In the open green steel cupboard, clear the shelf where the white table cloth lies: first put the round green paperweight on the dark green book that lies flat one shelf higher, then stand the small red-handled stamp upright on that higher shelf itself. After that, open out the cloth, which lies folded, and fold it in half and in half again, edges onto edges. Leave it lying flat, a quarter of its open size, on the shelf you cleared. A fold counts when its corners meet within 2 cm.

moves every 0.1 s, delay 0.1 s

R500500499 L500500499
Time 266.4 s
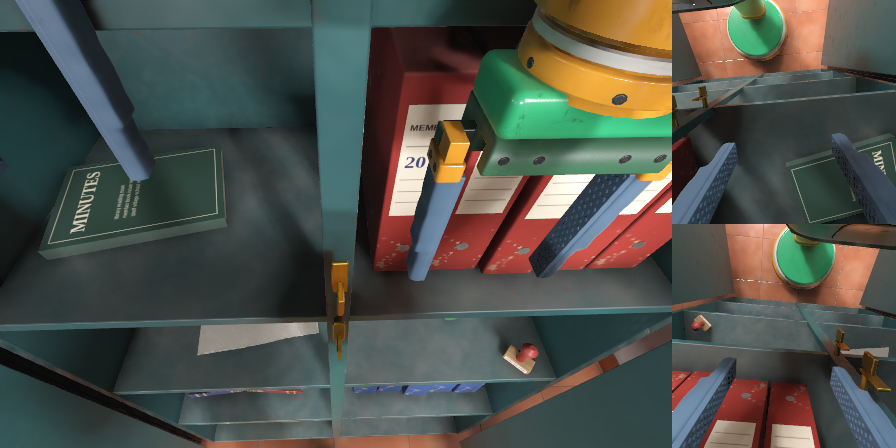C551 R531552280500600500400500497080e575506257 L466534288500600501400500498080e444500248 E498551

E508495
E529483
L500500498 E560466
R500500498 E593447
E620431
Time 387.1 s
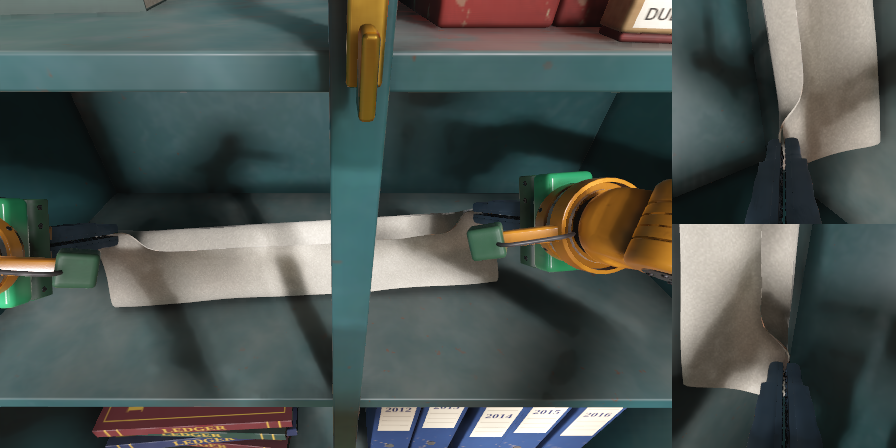C538 R548561334491554583494416554002e596536257 L441561326496555583502583445002e408547244 E500538

R499511516494516500500 L497509516495484500500
R500513514493515500500 L497511515494484500500e519486529
R501515512492514501500 L498513513493485499500
R501515510492513501500 L498513510493486498500
R501515508493512501500 L498513508494488498500
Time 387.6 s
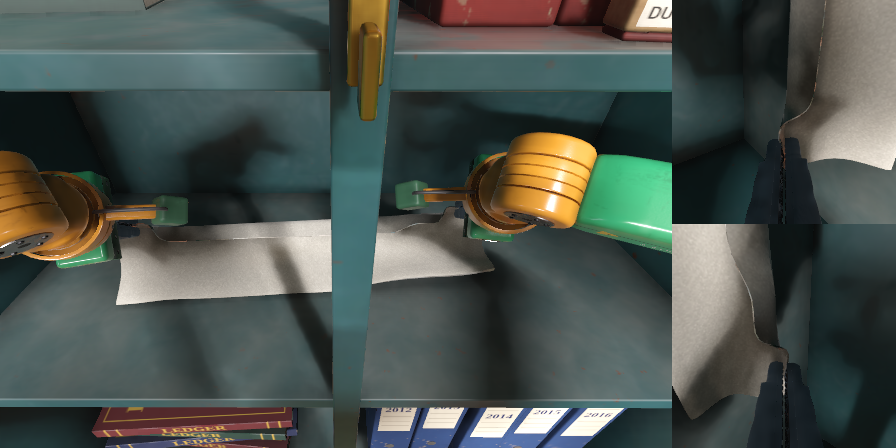C538 R547567344514565575511424564002e581531270 L441567335475565572520576438002e417539260 E500538

R501514506494510501500 L498512506495490498500
R502511504495508501500 L498510504496492498500
R502508502496506501500 L498507502497494499500
L498504501
hold
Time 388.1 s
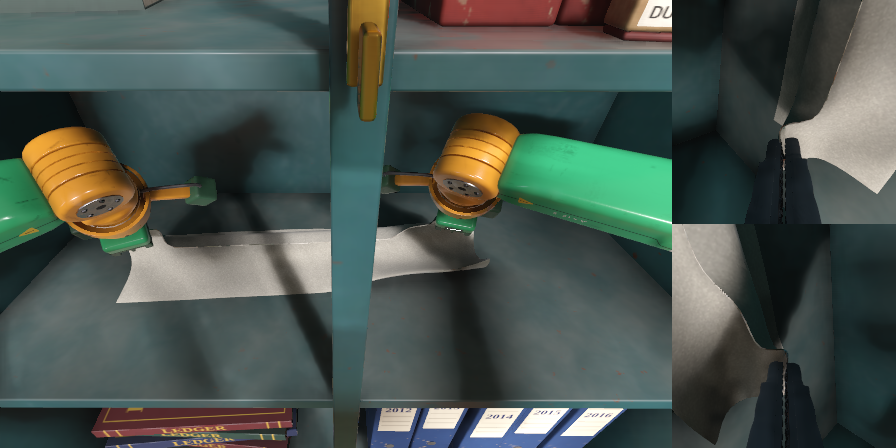C538 R546573347523573564524432569002e572532276 L441573339468573560534569436002e424538268 E500538

R503501498
hold
hold
R504505498 L500504500499499500500
R505509497 L501508502
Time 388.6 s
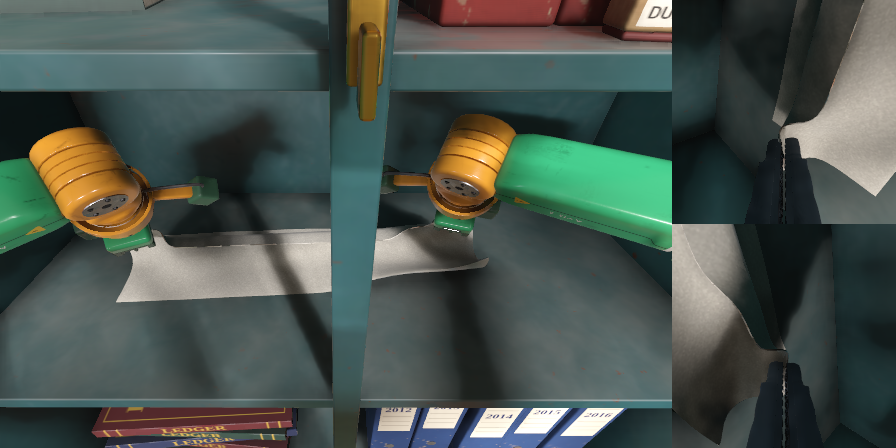C538 R546574347523573564524432569002e572532276 L441573339468573560534568436002e424539268 E500538

R505510497 L501508503
R504509497500502500500 L501507502
hold
R503502498 L499501499
L499500499
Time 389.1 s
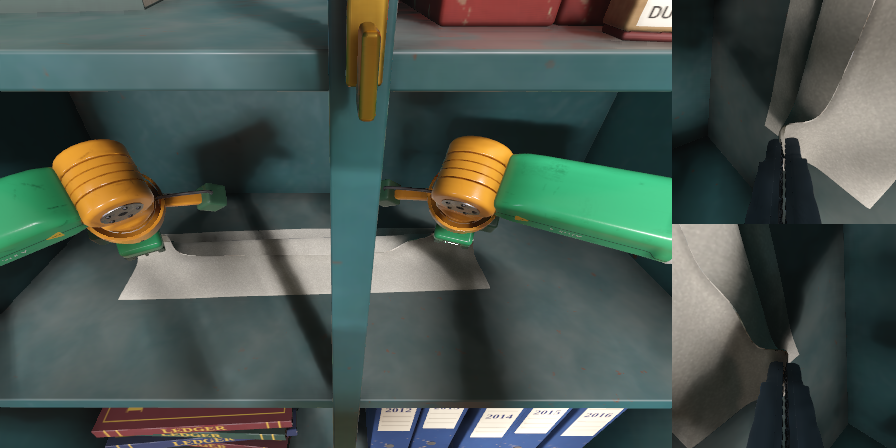C538 R547578347524573564525432569002e573533276 L442577341468574559535568435002e425540269 E500538

R503501499500500499500
hold
hold
hold
hold
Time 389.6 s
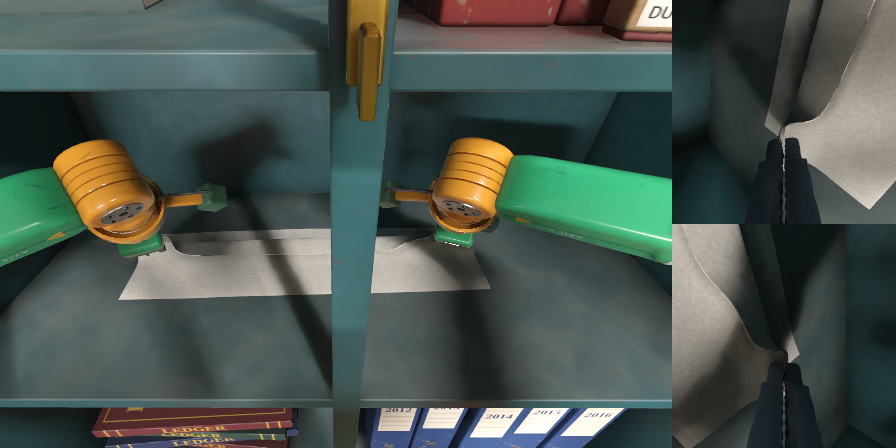C538 R547578347523573564525432569002e573533276 L442577341468574560535568435002e425540269 E500538

hold
R501501499 L500500499
R499501500 L502501500
R498501500 L503501500
R498502500 L503501500
hold
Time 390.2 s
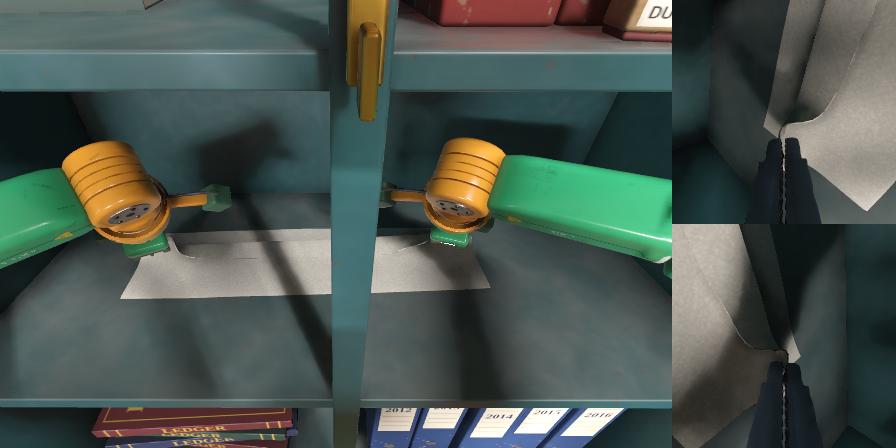C538 R546578347524573564525432569002e572533277 L443578341467574559535568435002e426540270 E500538

R500500499
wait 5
L501499499
hold
hold
hold
R501500499500500500522 L500500498500500500522
hold
hold
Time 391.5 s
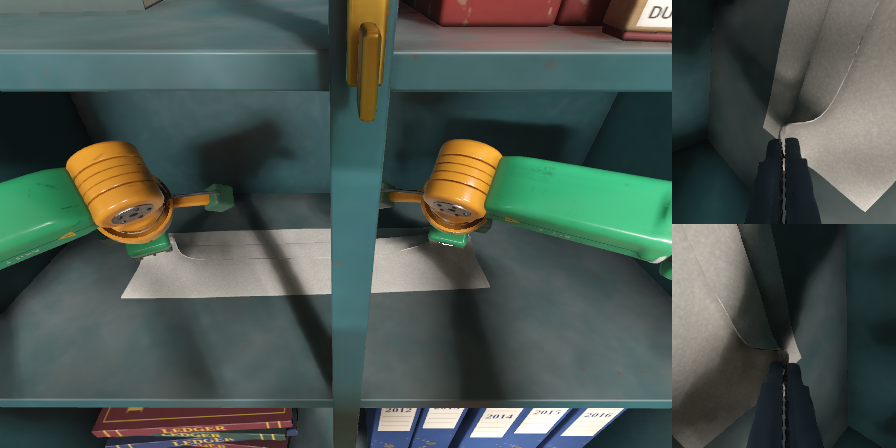C538 R546578347524573564525432569009e572534277 L443578341467574559535568435011e426540270 E500538

hold
R501500500 L500500501
R502500503 L498501504501502499500
R504501507500499501500 L496502508
R505501510501498500500 L494502511501502500500
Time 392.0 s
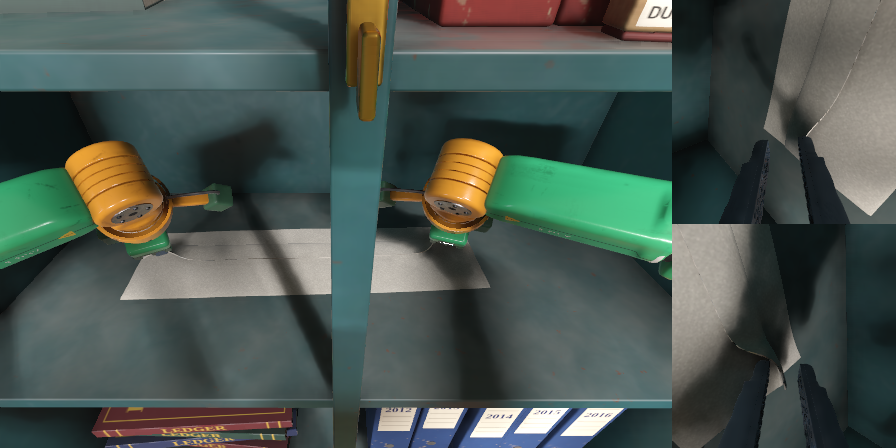C538 R546579348524573564525432569024e571534277 L443578342468573560534568435024e425540270 E500538

R506502513502497499500 L495501514501503501500
R506502513502497500500 L495500514501503500500
R506500513501497500500 L495500514501503500500
R505500514501497499500 L495500515502503501500
R504500514502497499500 L495500515502503501500
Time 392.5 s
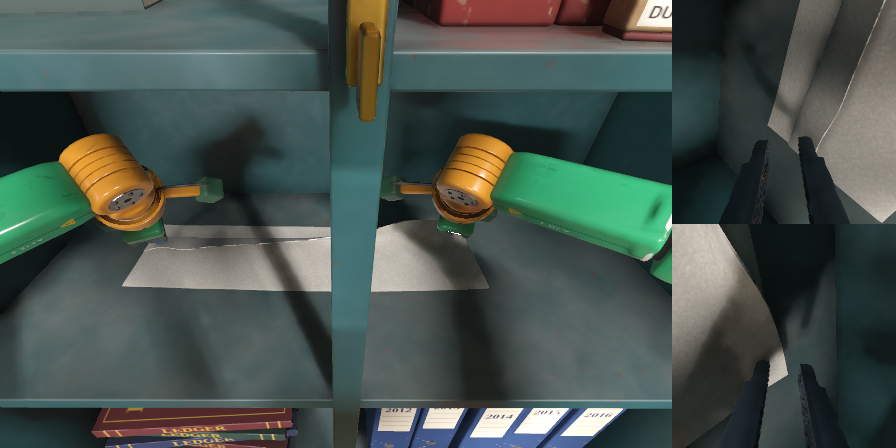C538 R548579355521572566522431569024e571536278 L440579349471573562532568434024e427541271 E500538

R505500513502497500500 L495499514502503501500
R505500512502498500500 L496499513502503500500
R504500510502498499500 L497499511
R502500506 L498499507501502501500
R501500501501499500500 L500499502501501501500
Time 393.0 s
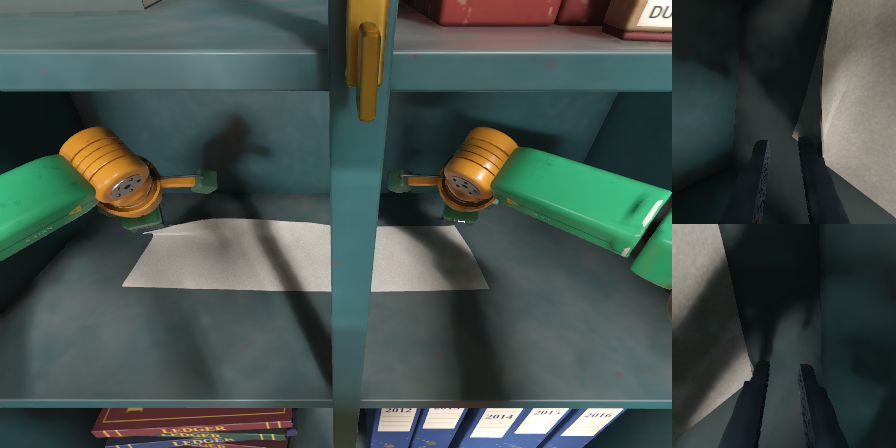C538 R551579363518570569517429568024e570539280 L437579358474571565528570434024e429543274 E500538

R500499499
hold
hold
R500496499502502502476 L499492503502501501500
R500492498503505505500 L499484506505502502500
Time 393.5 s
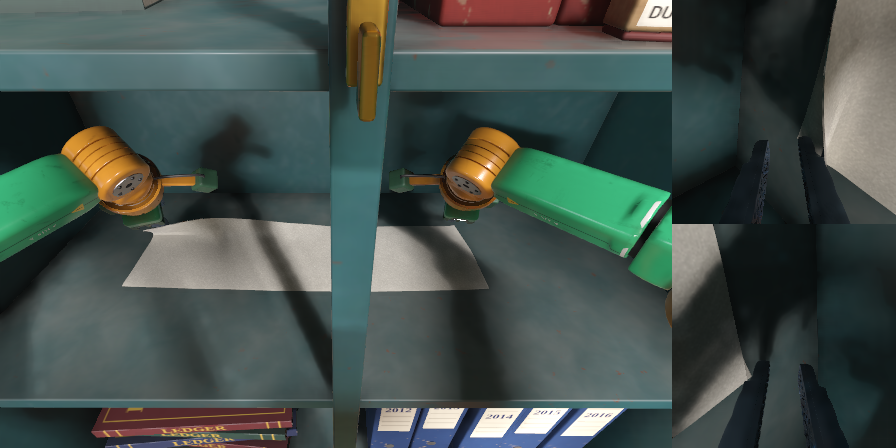C538 R551579364518570570517428567024e570539280 L437579359474571566527571435024e429543274 E500538

R499490496504507508500 L501479505508504502500
R498489494505508510500 L502477503509506503500
R497490492505508512500 L503478501509506503500
R496492491505509514500 L504481499508506503500
R495494490504509516500 L505485498507506502500
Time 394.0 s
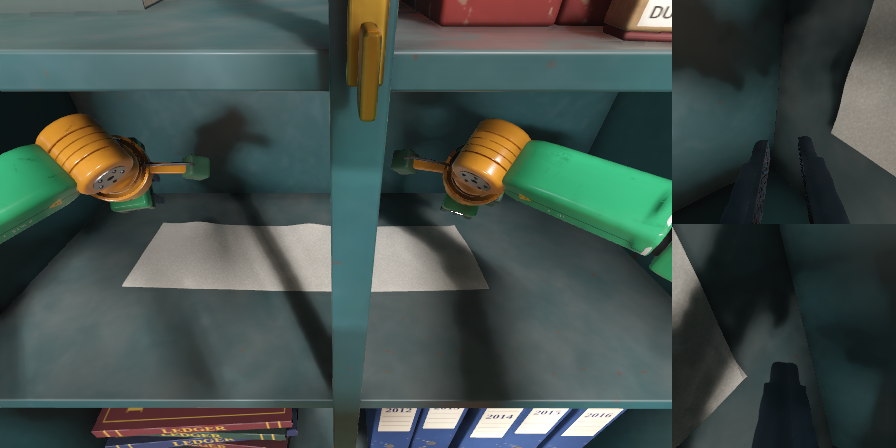C538 R550574362515567573536428559000e573537278 L437568361476560576518580443024e427541271 E500538

R495496488503508516500 L505488497505505501500
R494498487502508516500e509497494 L504492497504504501500
R494499487501508516500 L503495497503503501500
R494500488500508515500 L502497497501502500500
R494501488500508515500
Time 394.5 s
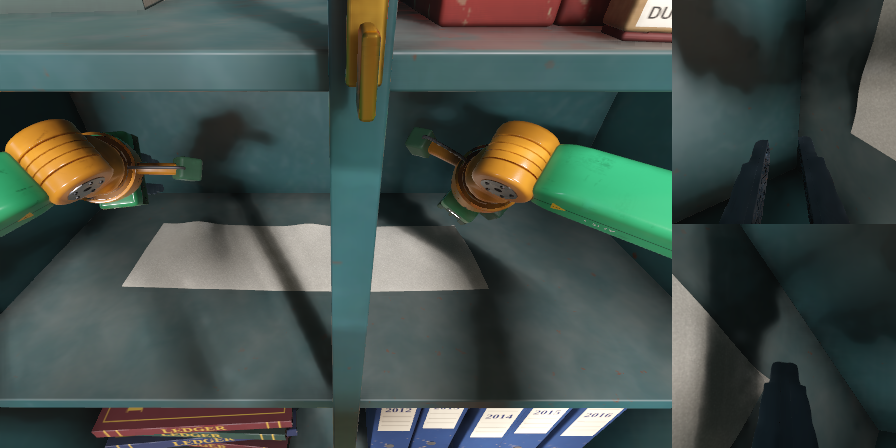C538 R546572356507567574565441548000e578536275 L439562360482552584511586450024e423541268 E500538

R495502487500508516500
R495502487500508516500
R495503488499508515500
R494503488498509515500
R494504488498509515500
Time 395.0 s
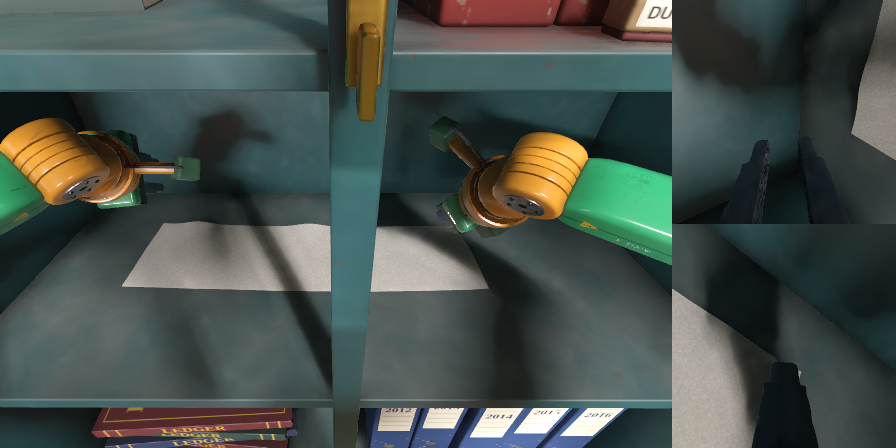C538 R543573349498568573586464536000e583538272 L440562360483552584511585449024e422541268 E500538

R495505488498508515500
R496505489498507513500
R496505491498507511500
R496505493498506509500
R498506494498505508500
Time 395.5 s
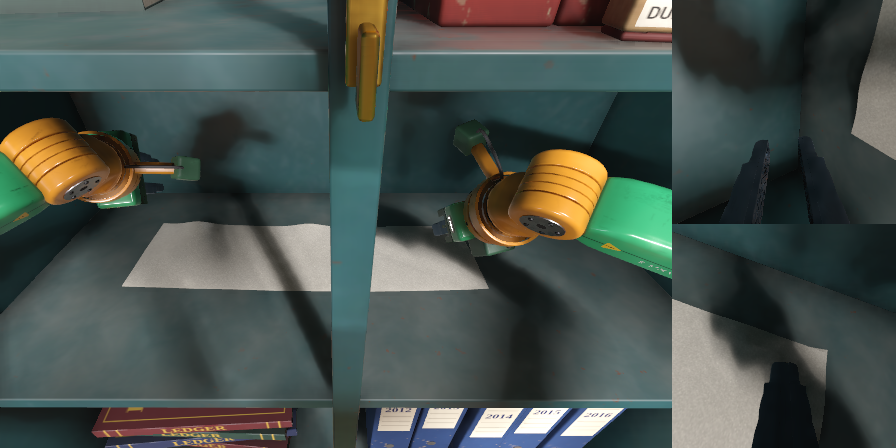C538 R541576344491570571596488524000e587540270 L440562360483552584511585449024e422541268 E500538

R499507495499503506500
R499507496499502504500
R499504497
hold
hold
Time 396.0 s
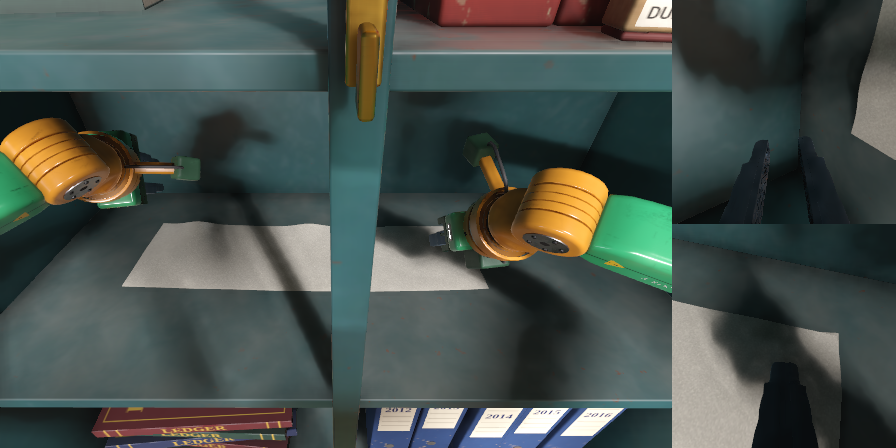C538 R539579341488571570598500517000e588542269 L440562360483552584511585449024e422541268 E500538

R500500499
L501500499
L505502496499503500500
L511504493498507500500
L515505490496511499500
L519508488494513499500
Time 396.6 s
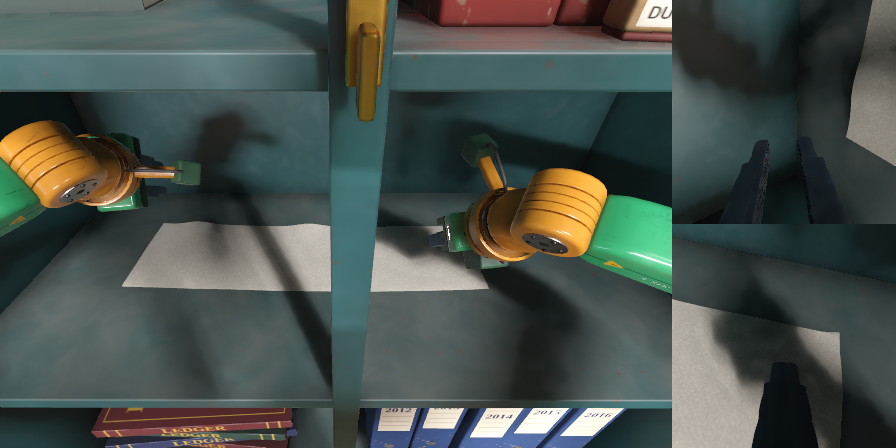C538 R539579341488571569598500517000e588542269 L442563359487553584509585448024e422542267 E500538

L522510486493515499500e497498496
L524512485493516500500
L524512484493516500500
L523513484492516500500
L521514485493515501500
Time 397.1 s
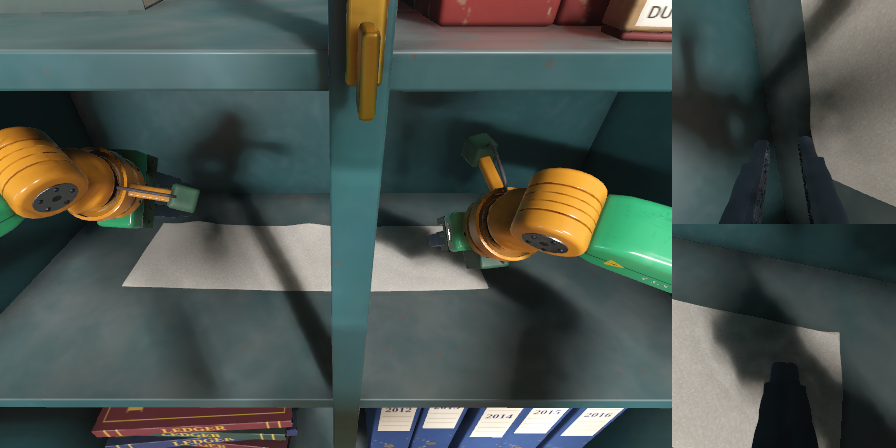C538 R539579341488571569598500517000e588542269 L452567353507561579494579439024e419542264 E500538

L518513487494513501500
L515512488495511501500
L513511490496509501500
L509510493497506501500
L506509495498504500500
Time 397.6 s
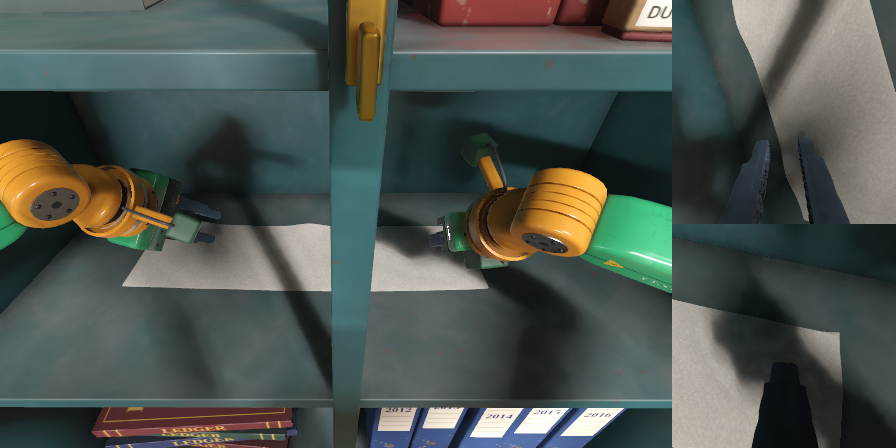C538 R539579341488571569598500517000e588542269 L463575345524570567476571434024e419543264 E500538

L503506496
L501502498499501500500
hold
hold
hold
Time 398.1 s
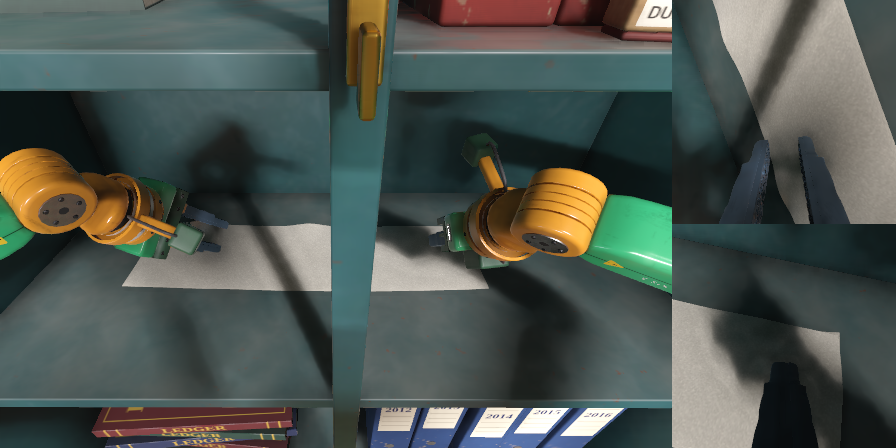C538 R539579341488571569598500517000e588542269 L464578344527572564473570434024e419544265 E500538

R500502499 L500501499
R500504499 L500503499
R501504499 L500504499
R501504499 L500504499
R500505499 L501504499
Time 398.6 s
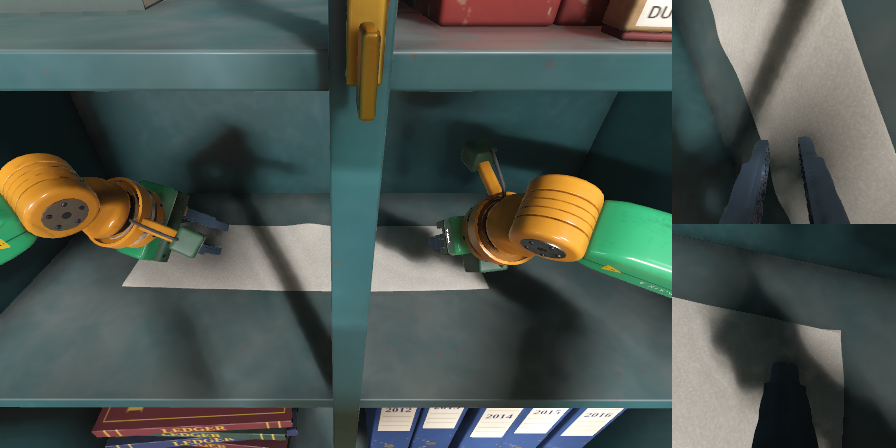C538 R539581341487571569598500518000e588543269 L464579344527572564473570433024e419545265 E500538

R500505499 L501504499
R500504499 L500505498
R501503499 L500505498
R500499499 L500499499
hold
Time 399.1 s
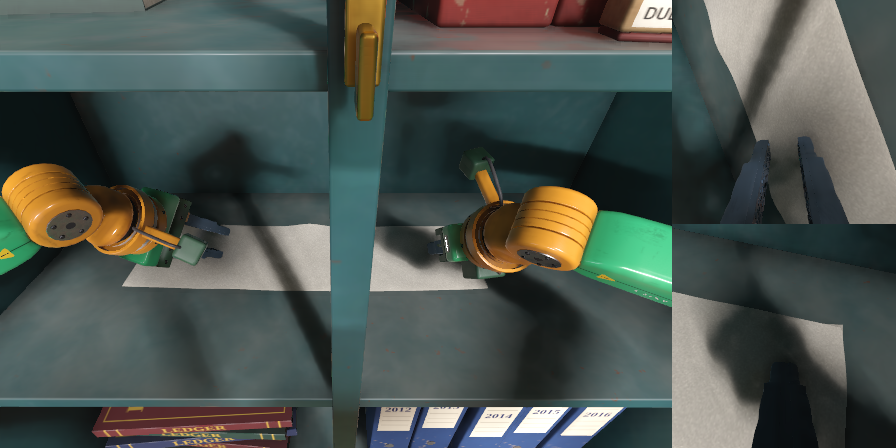C538 R539583342487571569598500517000e588544270 L464581344527571565473570434023e418546265 E500538

hold
hold
hold
hold
L500500499
R501502499
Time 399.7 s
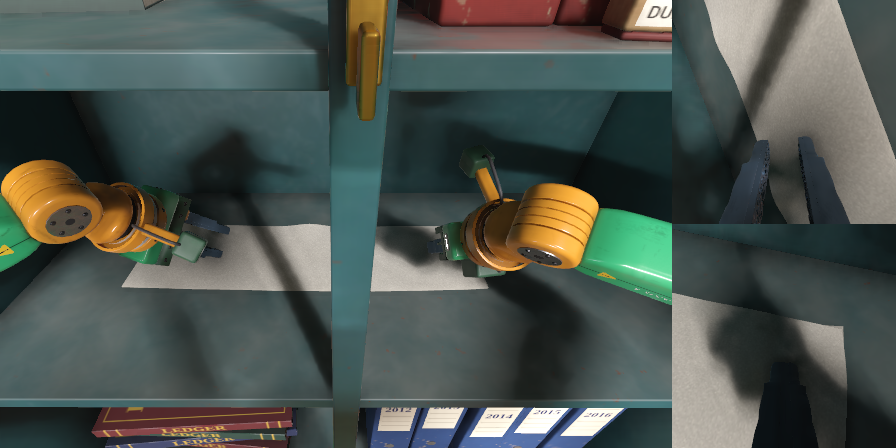C538 R539582341487571569598500518000e588544270 L464580344527572564473570434024e418545265 E500538

R501504499
R500504499
R499504499
R500505499
R500500499
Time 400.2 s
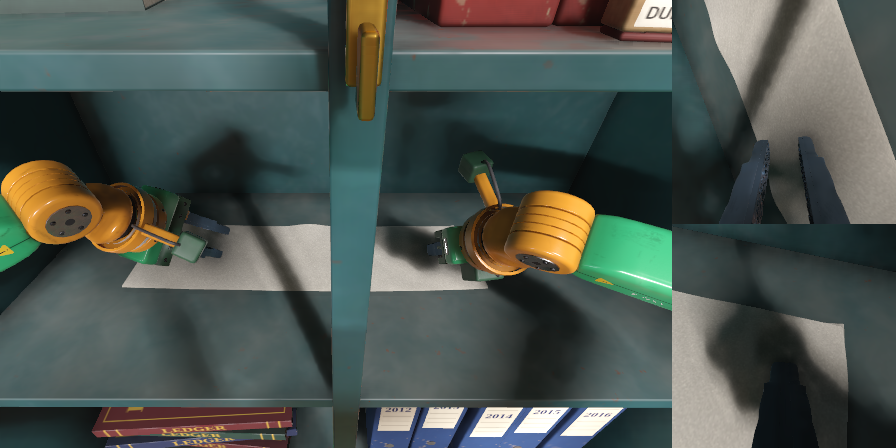C538 R539584342487571570598500518000e589544270 L464580344527572564473570434024e418545265 E500538

hold
R500500500
hold
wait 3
L500500497500501500500
R499501499 L500500491500502500500
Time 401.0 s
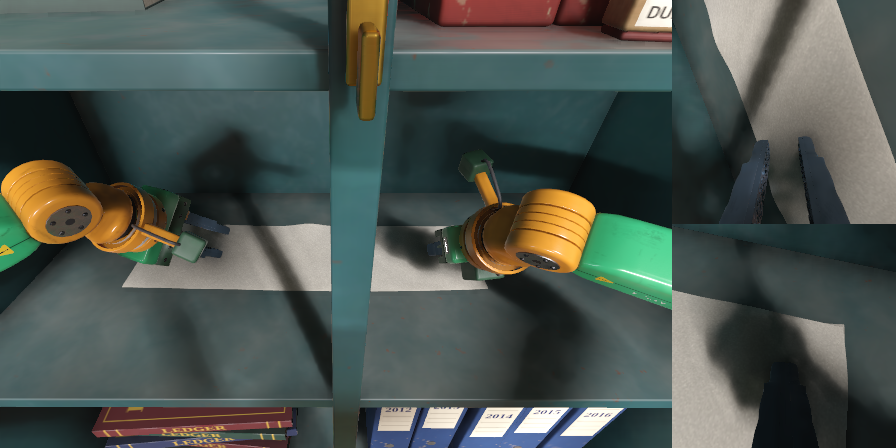C538 R539584342487571569598500518000e589544270 L464580344527572564473570434024e418545265 E500538

R498501499501499500500 L500500485500504500500
R497501498501498500500 L499501479499506500500
R497501498500498500500 L499501475499507500500
R496501499500498500500 L500501473499508500500
R495501499500498500500 L501501472499509500500
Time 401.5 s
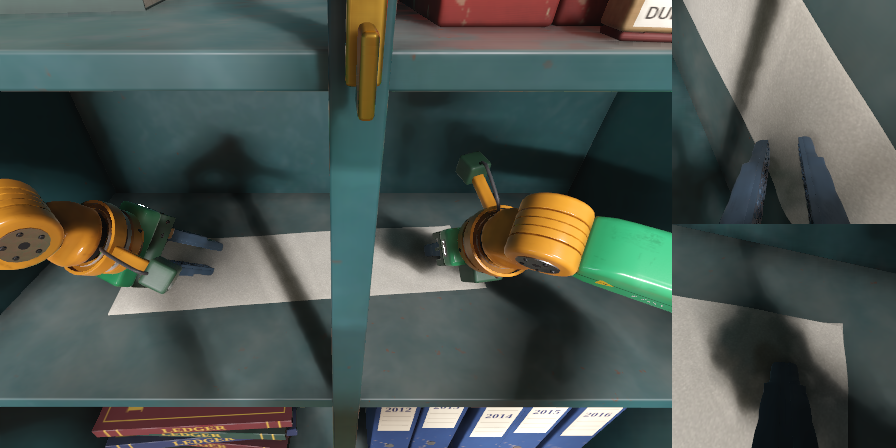C538 R538584341486570570598500520000e589545270 L464580334532572562466570437024e414547259 E500538

R495501499500498500500 L502501471499509500500
R494501499500497500500 L502501471498509500500
R494501499 L503501472498509500500
R494501498500498500500 L504501472498509501500
R493501498500497500500 L504501471499509501500
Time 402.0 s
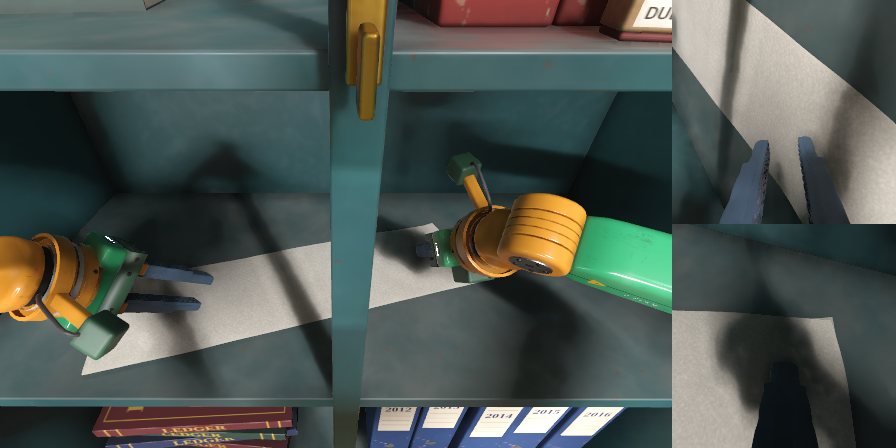C538 R535584341483570569597500524000e588545271 L464581321541572556457569442024e409550248 E500538

R492501498500497500500 L504501471499509500500
R492501498499498500500 L505501472498509500500
R492501498499498500500 L505501473498509500500
R492501498500498500500 L505501475499508500500
R493501498500498500500 L505501478499507500500
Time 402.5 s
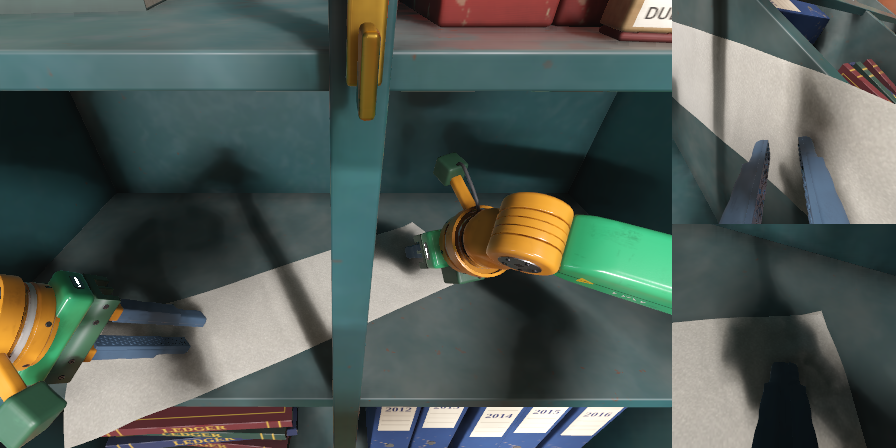C538 R531584340480571568596500528000e586544272 L466581304548573548447568449024e406552239 E500538

R495501499500498500500 L504501483498506500500
R496502499 L503501488498504500500
L502501494499502500500
hold
hold
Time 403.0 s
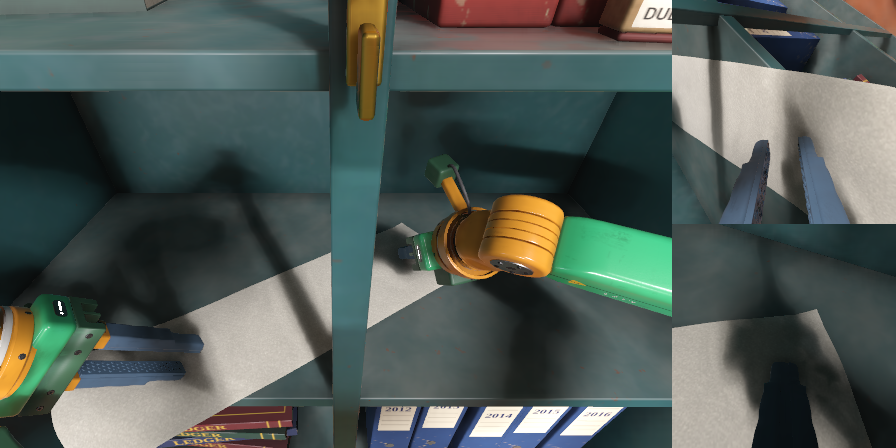C538 R528584340479570568595500530000e585544273 L468581298551574544443567453024e406553235 E500538

hold
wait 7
L497492499501498499500
L492483497502496498500
L483481494503493497500
L474484490503491496500
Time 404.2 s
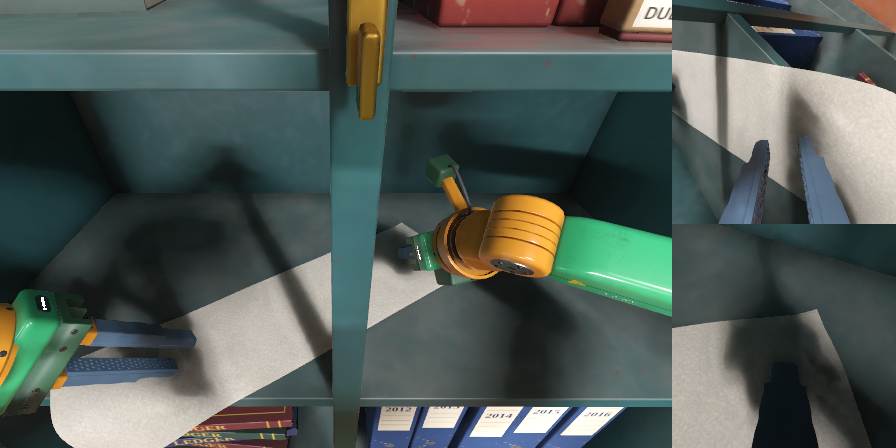C538 R528584340479570568595500530000e585545273 L466577297551573546446569452024e406553233 E500538

L466488484503489496500
L461493480503488497500
L462499478503488497500e514522459
R501503499 L465503477503489497500e518524462
L470506477503491498500e520523468
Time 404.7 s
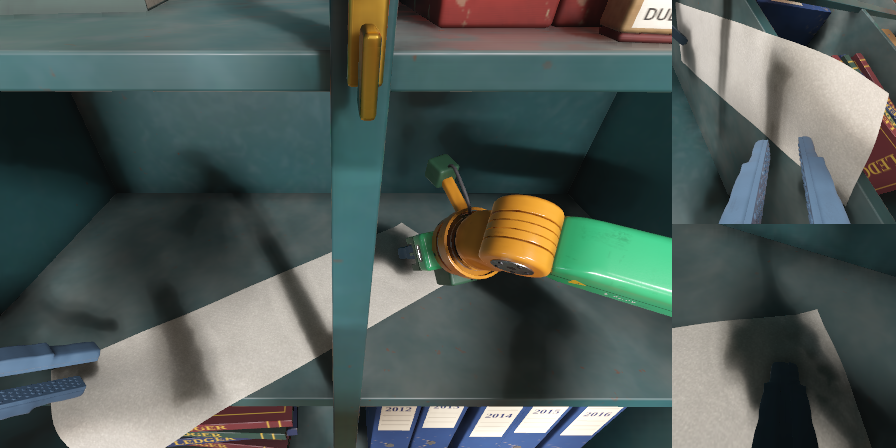C538 R528584340478570568595500530000e586545273 L447572289545565561461576447024e410563212 E500538

L476510479502492499500
R501503500 L483513484501494499500
L489515488501496500500
R501502500 L494515492501498500500
L499512496500499500500
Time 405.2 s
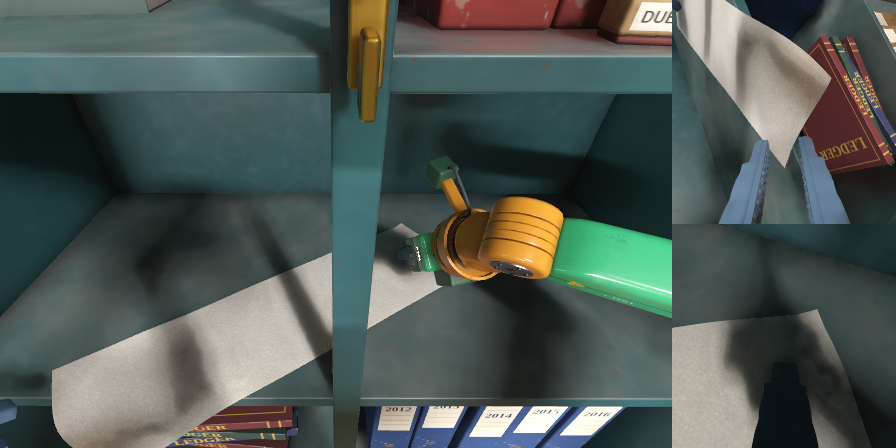C538 R528584340478570568595500530000e586545273 L435578279538560570471580447024e421574199 E500538

R501503500 L500506498
L500502499
hold
hold
L501500500
hold
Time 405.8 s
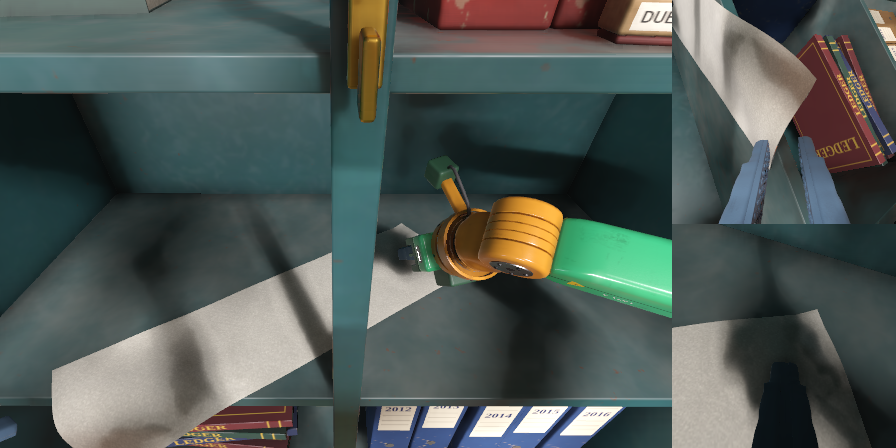C538 R528584340479570568595500530000e586545273 L434581278538560570472580447024e423576197 E500538

L501500501
hold
hold
L501500500
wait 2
L503503503500501500540
L507505507500501500540
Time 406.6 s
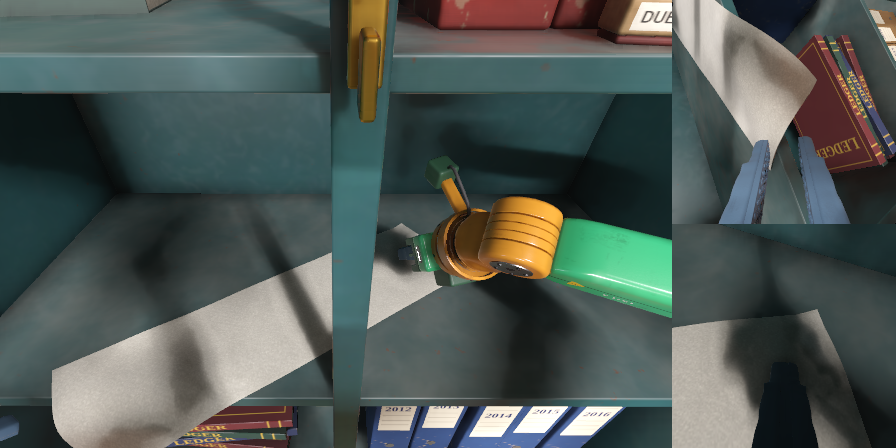C538 R528584340479570568595500530000e586545273 L434581278538560570472580447028e423576197 E500538

L510505511500502500531
L512505513500503500500
L512504514501503500500
L511502513501502501500
L509501510500502501500
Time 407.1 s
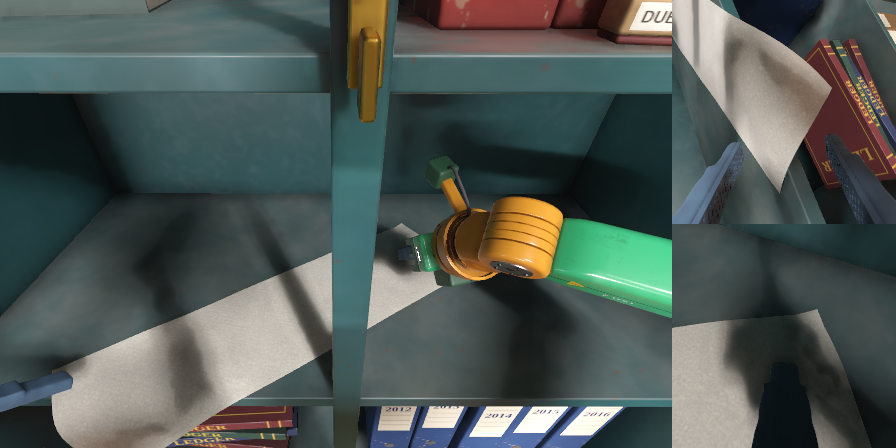C538 R528584340479570568595500530000e586545273 L440584285541560569469580448070e420575200 E500538

R501502500 L507500507
L504500504
R501503500
hold
R501502500
hold
